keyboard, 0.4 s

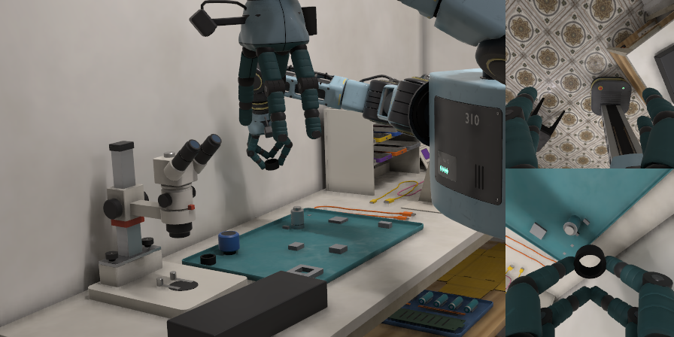R 24 385 1944, 10 95 31, -99 13 -8, 26, tips 19 -21 130, 19 21 131, -19 6 125, -19 -5 125. L 21 138 914, 0 100 0, -28 0 96, 112, tips 19 66 131, 19 -66 131, -19 -66 131, -19 66 131. Base. Camera 567, -1 20 98, 100 5 0

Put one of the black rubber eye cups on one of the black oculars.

R> a45 r52 s88 i11 q32 l2 x15 index 0 1 1
